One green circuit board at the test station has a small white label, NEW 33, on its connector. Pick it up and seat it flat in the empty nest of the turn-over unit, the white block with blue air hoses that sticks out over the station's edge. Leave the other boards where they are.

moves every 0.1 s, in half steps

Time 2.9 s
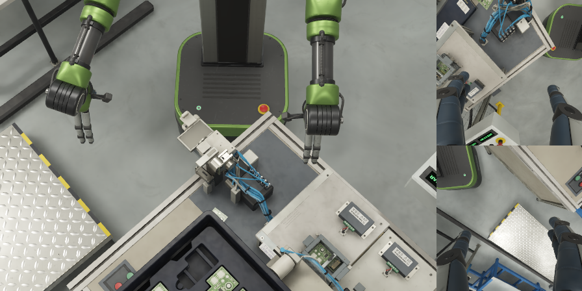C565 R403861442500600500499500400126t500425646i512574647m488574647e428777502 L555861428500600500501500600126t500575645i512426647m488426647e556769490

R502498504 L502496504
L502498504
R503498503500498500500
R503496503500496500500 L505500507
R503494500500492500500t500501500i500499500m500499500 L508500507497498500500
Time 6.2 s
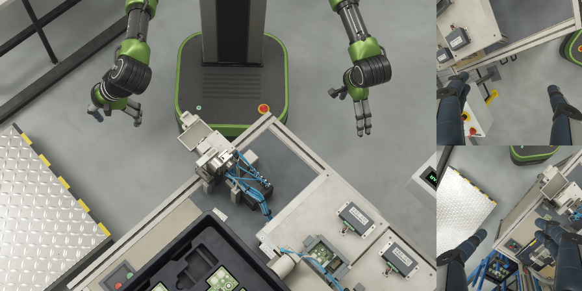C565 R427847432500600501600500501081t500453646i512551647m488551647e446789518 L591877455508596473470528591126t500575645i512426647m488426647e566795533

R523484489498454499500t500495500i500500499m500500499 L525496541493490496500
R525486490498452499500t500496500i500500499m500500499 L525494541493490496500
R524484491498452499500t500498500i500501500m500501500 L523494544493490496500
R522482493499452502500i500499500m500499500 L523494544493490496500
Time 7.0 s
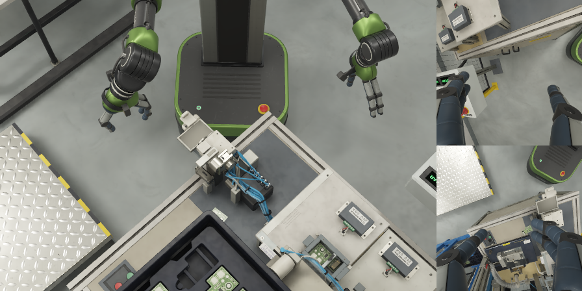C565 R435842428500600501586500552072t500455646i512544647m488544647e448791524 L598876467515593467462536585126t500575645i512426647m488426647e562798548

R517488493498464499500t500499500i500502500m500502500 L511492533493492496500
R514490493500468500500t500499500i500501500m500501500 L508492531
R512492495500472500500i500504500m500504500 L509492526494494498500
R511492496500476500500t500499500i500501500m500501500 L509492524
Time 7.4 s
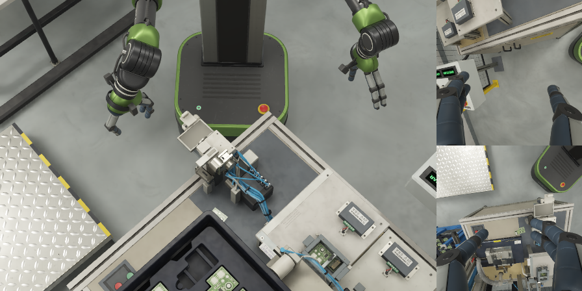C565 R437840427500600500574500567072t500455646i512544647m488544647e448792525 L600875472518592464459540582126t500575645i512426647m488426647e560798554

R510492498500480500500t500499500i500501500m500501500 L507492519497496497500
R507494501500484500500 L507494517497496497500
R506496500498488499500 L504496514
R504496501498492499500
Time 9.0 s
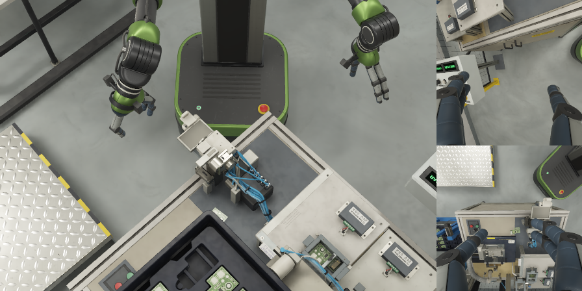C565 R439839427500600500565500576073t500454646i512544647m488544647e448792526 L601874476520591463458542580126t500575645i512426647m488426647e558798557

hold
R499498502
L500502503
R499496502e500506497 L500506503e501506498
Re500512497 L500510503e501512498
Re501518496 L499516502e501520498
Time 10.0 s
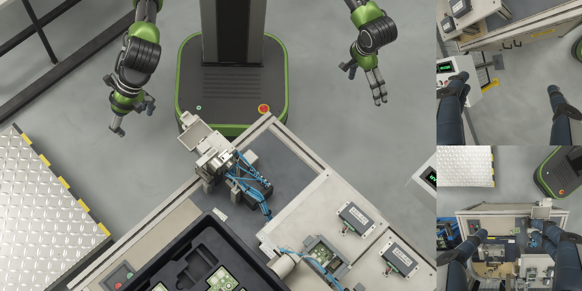C565 R439839427500600500565500576073t500454646i512544647m488544647e448797525 L601879476520591463458542580126t500575645i512426647m488426647e558804557

Re501540490 L500542503e501544498
Re501542487 L500544503e501548498
Re501546487 L499548502e501550498
Re500546484 L499552502e501552498
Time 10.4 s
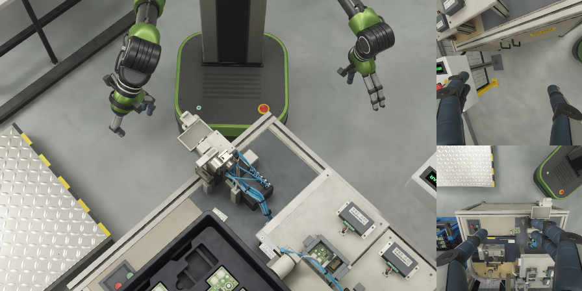C565 R439839427500600500565500576073t500454646i512544647m488544647e448804524 L601886476520591463458542580126t500575645i512426647m488426647e558811557

Re500546484 L499554502e501554498
Re500546482 L499556502e503554497
Re500546482 L500558500e503554497
Re502546480 L502558501e503554497
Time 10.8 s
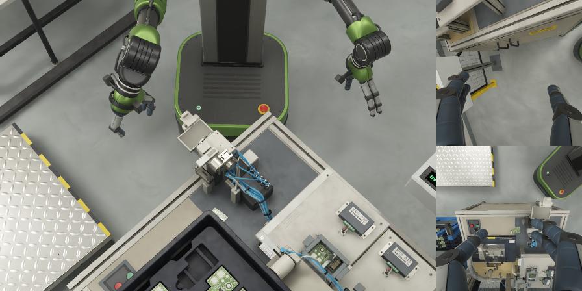C565 R439839427500600500565500576073t500454646i512544647m488544647e448812521 L601896476520591463458542580126t500575645i512426647m488426647e558820557

Re500546479 L500558503e503554497
Re501544477 L500558503e501554498
Re501544477 L499558502e501554498
Re501544477 L499556502e501554498
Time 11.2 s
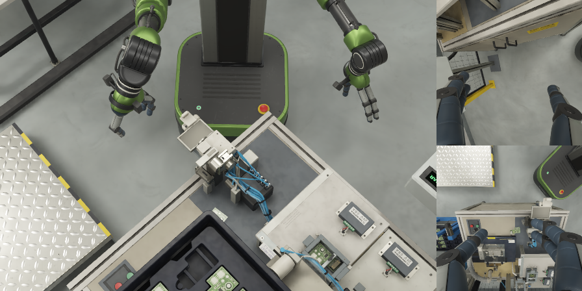C565 R439839427500600500565500576073t500454646i512544647m488544647e448819518 L601905476520591463458542580126t500575645i512426647m488426647e558829557

Re500542476 L500554500e501554498
Re501542474 L500550500e501554498
Re501542474 L500548500e501554498
Re501540474 L499544502e500556500
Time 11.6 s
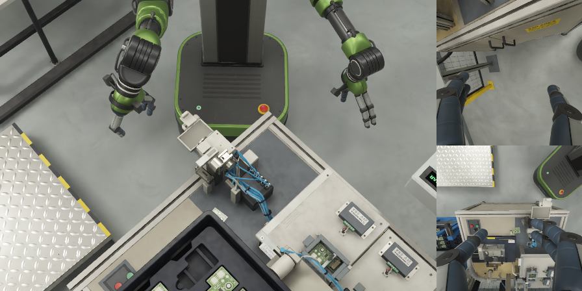C565 R439839427500600500565500576073t500454646i512544647m488544647e448826515 L601914476520591463458542580126t500575645i512426647m488426647e558838557

Re501538474 L500540503e500552500
Re501532477 L500536503e500546500
Re500524482 L500530503e500536500
R500500503e500520484 L499526502e501528498
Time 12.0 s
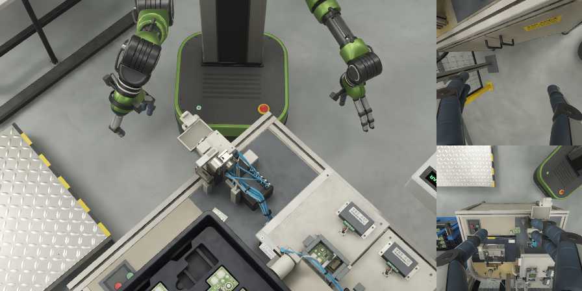C565 R439839426500600500565500576073t500454646i512544647m488544647e448832511 L602921476520591463458542580126t500575645i512426647m488426647e558845557

L499520502
Re499510492 L499514502e501516498
R499500502 L499508502
hold
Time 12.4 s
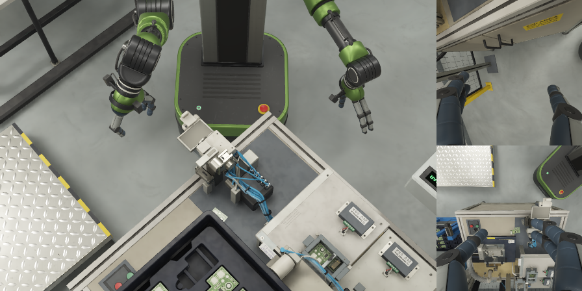C565 R439839427500600500565500576073t500454646i512544647m488544647e448834510 L601923476520591463458542580126t500575645i512426647m488426647e558848557

hold
hold
R503500500i500499500m500499500
R507502495
R516502488t500505500i500496500m500496500
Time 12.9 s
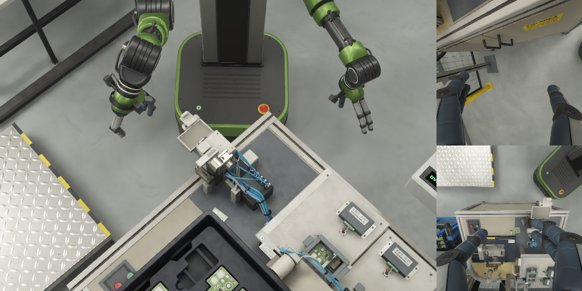C565 R439839426500600500565500576073t500454646i512544647m488544647e449834509 L601924476520591463458542580126t500575645i512426647m488426647e558848557

R524506481500498500500t500503500i500498500m500498500
R534508471t500507499i500494500m500494500
R543512463t500515498i500487499m500487499
R551512454498498499500t500504500i500497500m500497500
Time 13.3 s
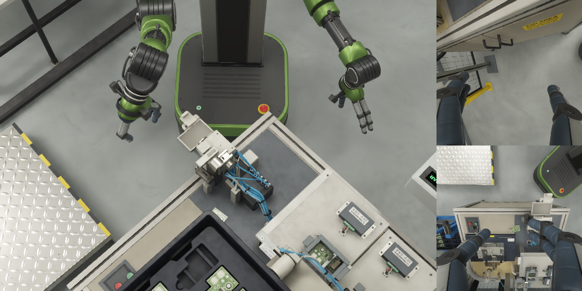C565 R444840422500600501565500576059t500462645i512538646m488538646e451832507 L601924476520591463458542580126t500575645i512426647m488426647e558848557

R559514451i500499500m500499500
R563516446498498499500t500494500i500504500m500504500
R564516445t500499500i500501500m500501500
R566516446499498502500i500499500m500499500
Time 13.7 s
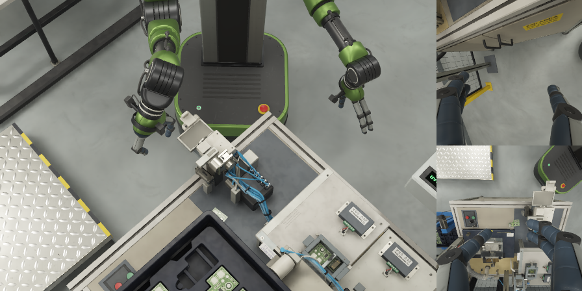C565 R454843413500600501564499577058t500462645i512537646m488537646e455828502 L601924476520591463458542580126t500575645i512426647m488426647e558848557

R566516446497496500500t500503500i500497500m500497500
R565514448t500508499i500494499m500494499
R562514448498496499500t500503500i500497500m500497500
R559514445t500507499i500495499m500495499
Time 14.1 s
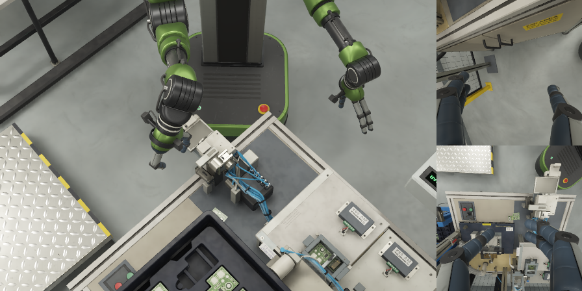C565 R465846404500600500563500578048t500468645i512533646m488533646e460822496 L601924476520591463458542580126t500575645i512426647m488426647e558848557

R559514445t500514497i500489498m500489498
R559514445498498499500t500503500i500498500m500498500
R559514448t500508499i500493500m500493500
R559512451498498499500t500494502i500502502m500502502
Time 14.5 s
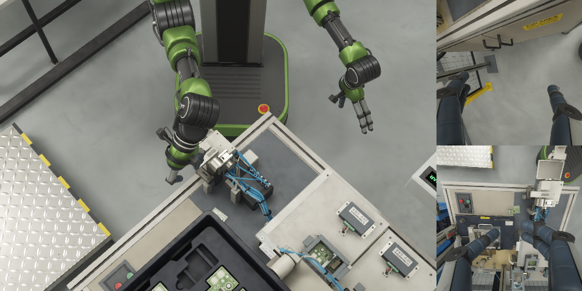C565 R475849394500600501562499579036t500475644i512527645m488527645e465814489 L601924476520591463458542580126t500575645i512426647m488426647e558848557

R554510457t500496501i500501501m500501501
R546508463498498499500
R535508469t500498501i500501500m500501500
R524506479497498500500
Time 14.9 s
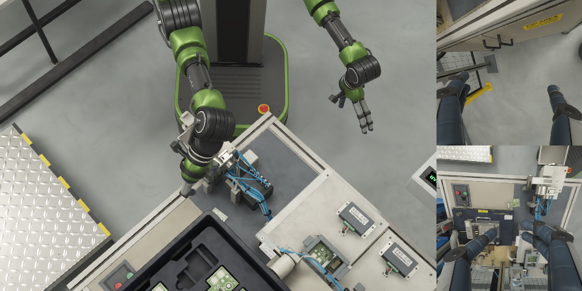C565 R483851387500600501561499579040t500471645i512528646m488528646e469805484 L601924476520591463458542580126t500575645i512426647m488426647e558848557

R516504485
hold
R504498498
hold
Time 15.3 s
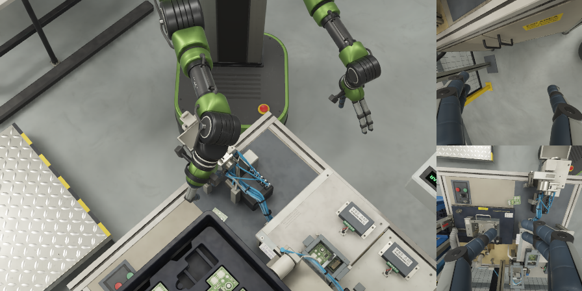C565 R485851385500600500561500579040t500471646i512528646m488528646e470802482 L601924476520591463458542580126t500575645i512426647m488426647e558848557

hold
hold
R497500503 L499500502
R497506503e501502496 L499506502e503508497
R497514503e501510496 L499516502e503518497
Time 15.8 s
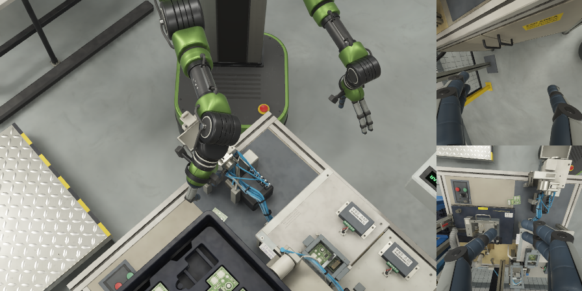C565 R485852385500600500561500579040t500471646i512528646m488528646e471802482 L601924476520591463458542580126t500575645i512426647m488426647e558849557

R499526502e501522496 L499526502e503530497
R499536502e501534496 L499536502e501540498
R499546502e500542497 L499546502e503548497
R497556503e500548497 L500556503e503552497
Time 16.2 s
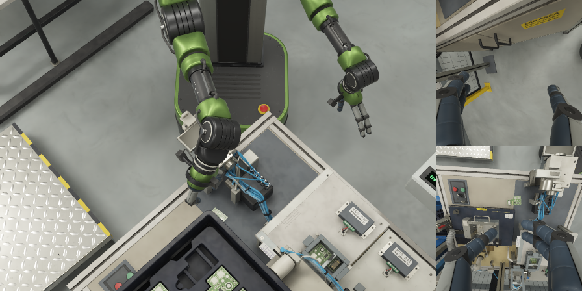C565 R485858385500600500561500579040t500471646i512528646m488528646e471808482 L601931476520591463458542580126t500575645i512426647m488426647e558854557

R497562503e500550497 L500564503e502554494
R497560503e500550497 L499560502e501554496
R497558503e500550497 L500558500e501554496
R499552504e500548497 L500550500e503554497
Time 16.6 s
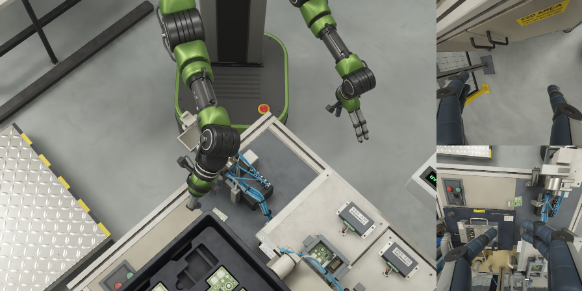C565 R485868385500600500561500579040t500471646i512528646m488528646e470817482 L601941476520591463458542580126t500575645i512426647m488426647e558863557

R499552504e500548497 L499550502e503554497
R500548503e501548496 L499548502e501554498
R499552502e501548496 L499552502e501554498
R499550502e501548496 L499552502e501554498
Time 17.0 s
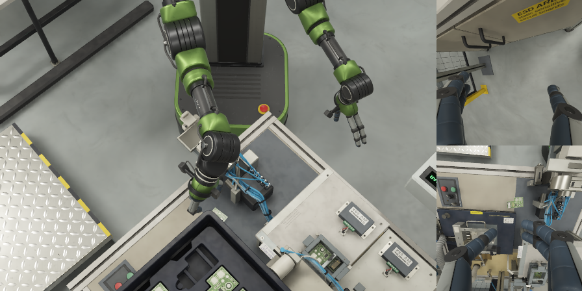C565 R485877385500600500561500579040t500471646i512528646m488528646e471825482 L601950476520591463458542580126t500575645i512426647m488426647e558872557

R497554503e500548497 L499554502e503554497
R497552503e500548497 L499552502e503554497
R497552503e500548497 L499550502e503554497
R497550503e500548497 L500550500e501554498
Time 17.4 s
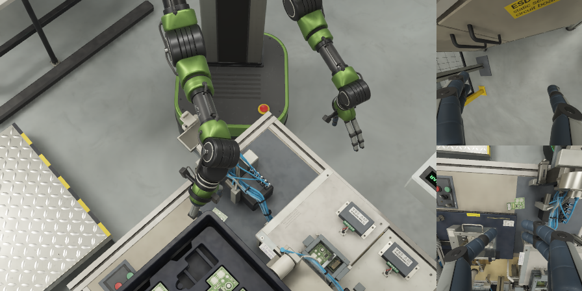C565 R485886385500600500561500579040t500471646i512528646m488528646e470834482 L601958476520591463458542580126t500575645i512426647m488426647e558880557

R499548502e500548497 L500550500e501554498
R499552502e500548497 L499552502e501554498
R500552503e500548497 L499552502e501554498
R499550504e500548497 L499550502e501554498
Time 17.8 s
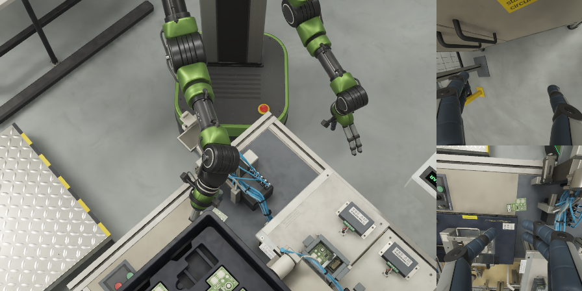C565 R485895385500600500561500579040t500471646i512528646m488528646e471842482 L601967476520591463458542580126t500575645i512426647m488426647e558889557

R499548504e500548497 L499548502e501554498
R497550503e500548497 L499550502e501554498
R499552502e500548497 L499552502e501554498
R499552502e500548497 L499552502e501554498
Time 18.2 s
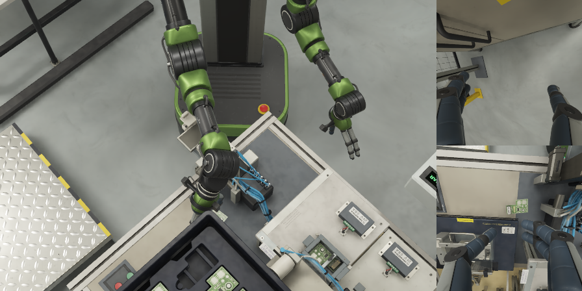C565 R485903385500600500561500579040t500471646i512528646m488528646e471851482 L601976476520591463458542580126t500575645i512426647m488426647e558897557

R499552502e500548497 L500552500e501554498
R499552502e500550497 L500552500e503554497
R497552503e500550497 L500552500e501554498
R497550503e500550497 L499550502e501554498
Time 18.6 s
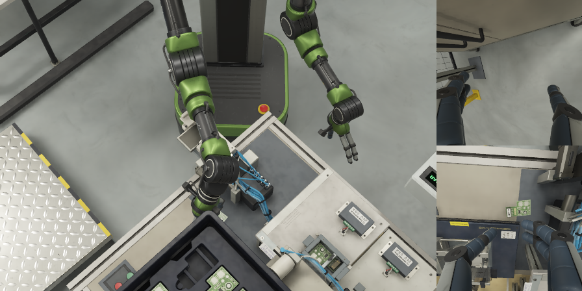C565 R485912385500600500561500579040t500471646i512528646m488528646e471860482 L601984476520591463458542580126t500575645i512426647m488426647e558906557

R497550503e500550497 L499550502e501554498
R499550502e500550497 L499550502e501554498
R500548503e500550497 L499548502e501554498
R500540503e501548496 L500542500e500554500
